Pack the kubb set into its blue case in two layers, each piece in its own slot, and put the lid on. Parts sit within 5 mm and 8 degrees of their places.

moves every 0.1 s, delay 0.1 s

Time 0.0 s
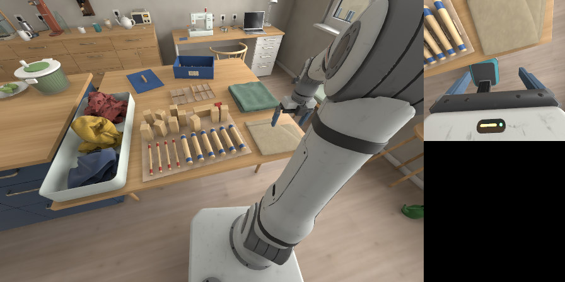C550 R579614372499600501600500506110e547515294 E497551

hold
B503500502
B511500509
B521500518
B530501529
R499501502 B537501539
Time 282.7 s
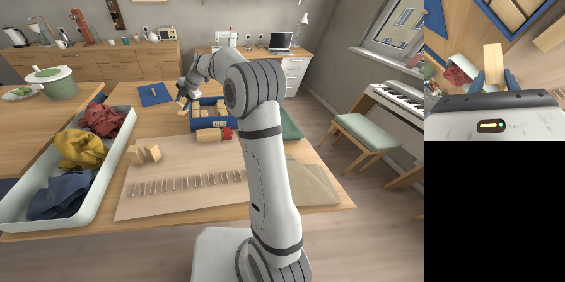C545 R462601415453587515571547448044e520533321 E503546

R566501523520484481500
R566502522518483480500
R566501522516484480500
R566504522514485480500
R566507521513485480500
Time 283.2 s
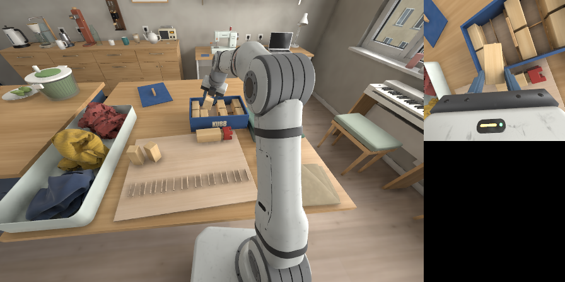C545 R497602428477591535595529487044e529529318 E503546

R563512520511486482500
R558515519508489484500
R544516514506492488500
R527515509504495492500
R513509504502498496500
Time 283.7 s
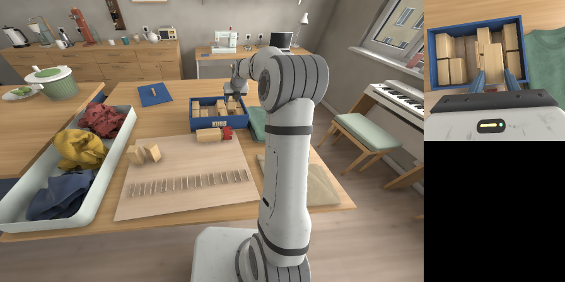C545 R525609438493588547599503510044e536530321 E503546

R506504502
hold
hold
hold
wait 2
R499509500
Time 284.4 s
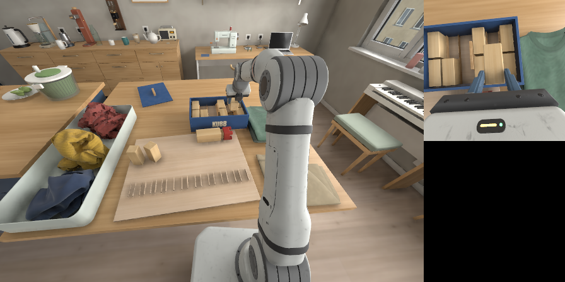C545 R528610439494588548599500511044e537531322 E503546

R499519501501500499500
R498526501501500496500
R497526500501500494500
R498524498501500494500
R500521497501500495500
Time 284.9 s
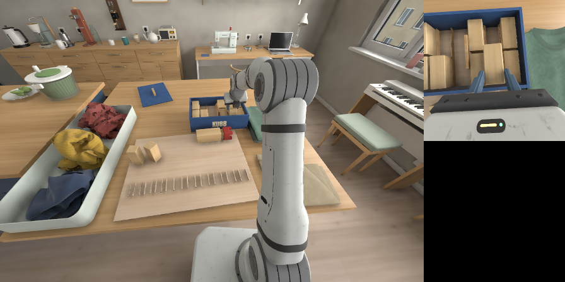C545 R527622439500587549599494511044e536533325 E503546

R500514498
R500507499
R498503499
R497501499
R499501500499500505500
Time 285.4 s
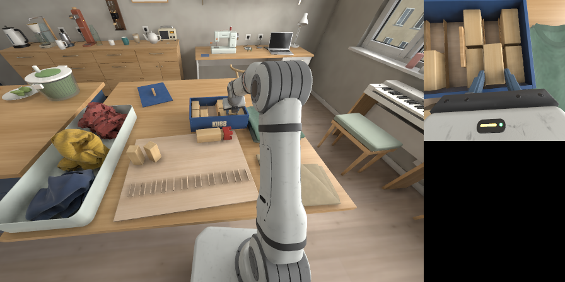C545 R526627439503587550599491510044e534535327 E503546

R502502500499499511500
R503504500499499509500
R501504500
R500502500
R500501500
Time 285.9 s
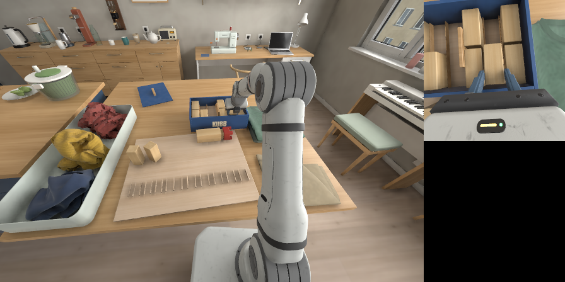C545 R528629439494587548599501511044e537535328 E503546

hold
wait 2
R500500499500500500514
R500500499500500500505
hold
hold
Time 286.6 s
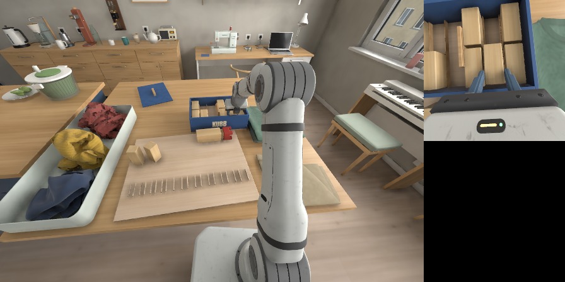C545 R528629439494587548599501511048e537535328 E503546

R497491496499501502500
R494476488497502504500
R482468478492505507518
R463471471487508510500
R446480470482510513500
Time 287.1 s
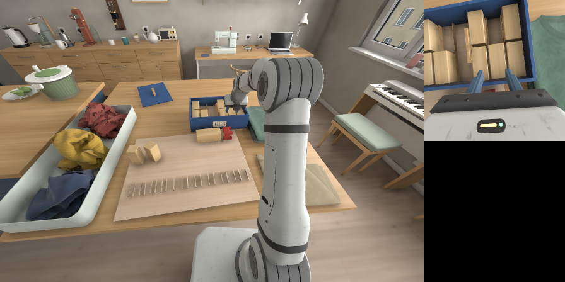C545 R524621434491590544600507507051e536532323 E503546

R437488470477512515500
R434495470474512516500
R433499471472511515500
R433501471470510513500
R433501470468509511500
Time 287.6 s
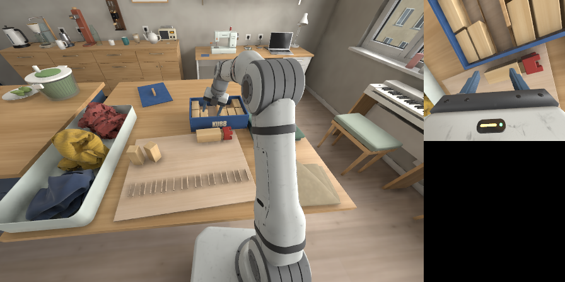C545 R492615417473596508594528479067e528534325 E503546

R434504470468508510500
R435508469468506508500
R437513468468503505500
R440519468469500503500
R445525469472499502500
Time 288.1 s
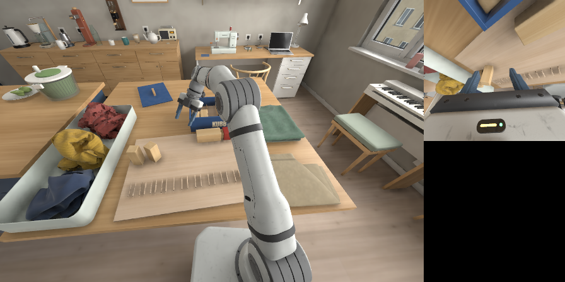C545 R458618400459581459586520453067e514550339 E503546

R450530470476498500500
R461528475482498500500
R475521483488498500500
R488512491494499500500
R495506496
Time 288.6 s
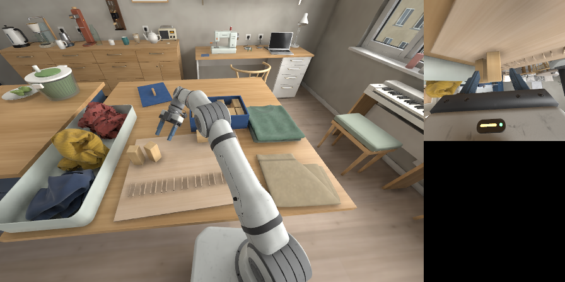C545 R436631386461560430588501452067e500572347 E503546

R498502498499500500500
hold
hold
hold
hold
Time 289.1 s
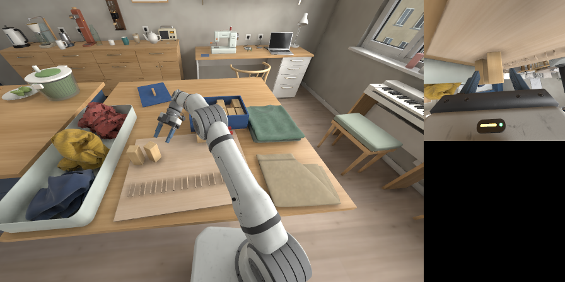C545 R434633385462559429588500452067e498574347 E503546

hold
R497512494500499500500
R493525487500498500500
R490529482500498500500
R490525482500498500500
R491518483
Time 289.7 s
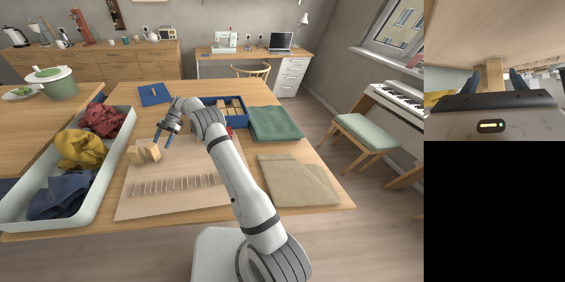C545 R432641380463558428589500454067e496574346 E503546

R493513486501500500460
R496507491501500500460
R498502496500500500460
R499501499500500500460
R500500500500500500460
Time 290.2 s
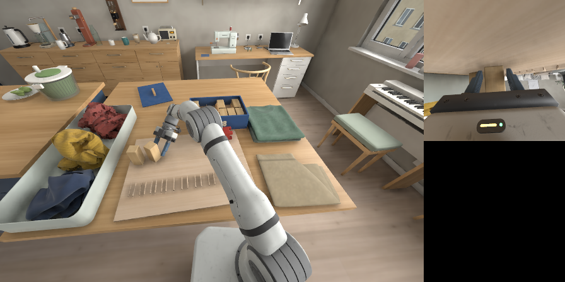C545 R428647374464559428589500455049e493573345 E503546

R500500500500500500490
R500500500500500500490
R500500500500500500490
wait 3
R500482500503500500500
R501462502507500499500
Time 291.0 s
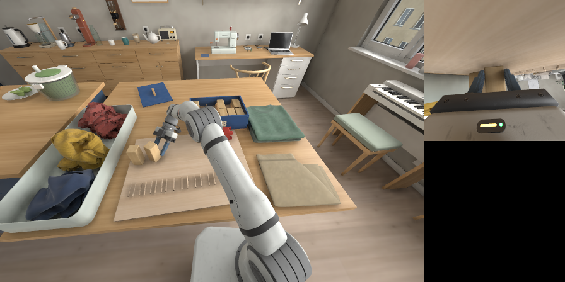C545 R428647374464559428589500455044e493574344 E503546

R503446506513500499500
R506441512518500498500
R512442523523499498500
R518448533526498497500
R526461546527497497500
